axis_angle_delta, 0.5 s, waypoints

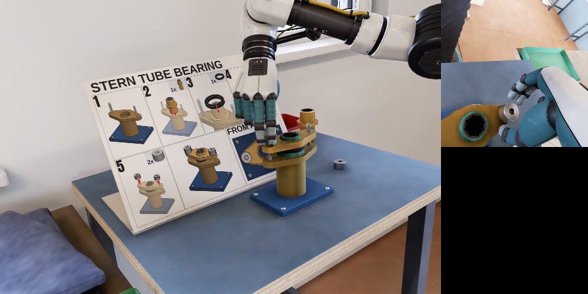R 413 -338 149, 0 0 -100, -1 100 0, 40, tips 15 19 124, 24 74 125, 6 74 125, -10 40 66, -21 40 59. Base. Camera 340 350 383, 22 -91 -34, -98 -20 -9

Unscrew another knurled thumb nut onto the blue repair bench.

position: -0.2 0.0 0.0; rotation: 0.00 0.00 -1.00 35.3; gripper: 4.0; thumb: 0.0 0.0 0.0; index: 0.0 0.0 0.0; middle: 0.0 0.0 0.0; ring: 0.0 0.0 -0.1; little: -0.1 0.0 -0.1
